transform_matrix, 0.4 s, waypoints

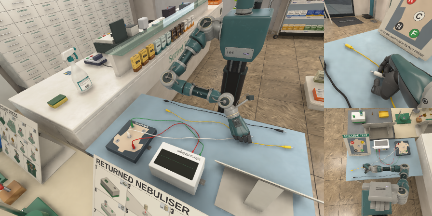R 369 169 -3, -21 38 -90, 87 49 0, 11, tips 17 28 106, 18 65 108, 6 44 74, -10 40 66, -21 39 60. Base. Camera 965 116 669, -61 -45 -66, -51 85 -12
matrix: -0.442 0.871 -0.215 0.369 0.782 0.492 0.384 0.169 0.440 0.002 -0.898 -0.003; gripper: 0.011; thumb: 0.017 0.028 0.106; index: 0.018 0.065 0.108; middle: 0.006 0.044 0.074; ring: -0.010 0.040 0.066; little: -0.021 0.039 0.060
base: 0.000 0.000 0.000

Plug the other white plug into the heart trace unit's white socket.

matrix: -0.442 0.871 -0.216 0.368 0.781 0.492 0.383 0.169 0.440 0.001 -0.898 -0.004; gripper: 0.003; thumb: 0.018 0.035 0.103; index: 0.019 0.058 0.105; middle: 0.007 0.044 0.071; ring: -0.010 0.040 0.063; little: -0.021 0.039 0.057
